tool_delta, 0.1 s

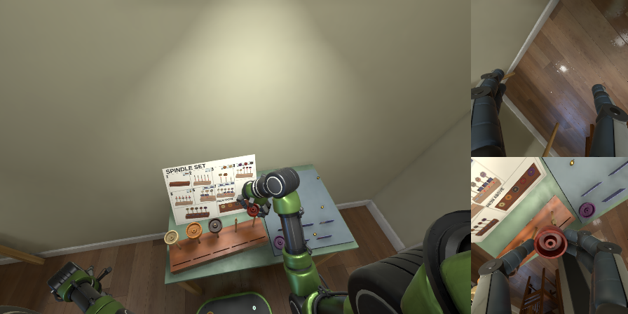R 66 661 318, 1 100 0, 92 -1 -38, 41, tips 0 -29 145, 12 29 146, -12 29 146. L -594 976 124, -33 91 25, 67 42 -61, 126, tips 0 75 145, 12 -74 147, -12 -74 147. Base. Head -9 49. Camera 1716, 0 75 66, 100 0 0

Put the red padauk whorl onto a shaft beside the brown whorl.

R458466506501499499485t500510498i500491498m500491498 L500500500 B500500500
